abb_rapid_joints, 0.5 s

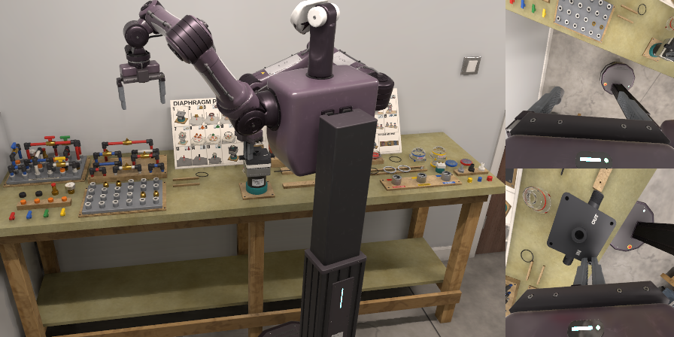R joints 102 -2 -110 93 -69 10 77, 402 72 186, 0 0 -100, -96 -29 0, 7. L joints 17 146 -11 107 -84 54 96, 314 466 497, 0 0 -100, 0 -100 0, 110. Torso joints 860. Base. Camera -1135 756 1064, 80 -36 -49, -41 -91 0
T_ROB_R: MoveAbsJ [101.6,-1.6,-109.8,92.7,-69.5,10.2,77.1], vmax, fine, tool0;
T_ROB_R: g_MoveTo 6.9;
T_ROB_L: MoveAbsJ [16.9,146.0,-11.2,107.3,-83.7,54.2,95.9], vmax, fine, tool0;
T_ROB_L: g_MoveTo 110.0;
Set_torso [860.5];
Set_base [0.0,0.0,0.0];

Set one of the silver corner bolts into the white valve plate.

T_ROB_R: MoveAbsJ [102.8,-1.9,-111.4,93.1,-67.4,11.6,108.9], vmax, fine, tool0;
T_ROB_R: g_MoveTo 21.9;
T_ROB_L: MoveAbsJ [16.7,146.1,-11.1,107.1,-83.7,54.3,95.8], vmax, fine, tool0;
Set_base [0.0,-0.1,0.0];
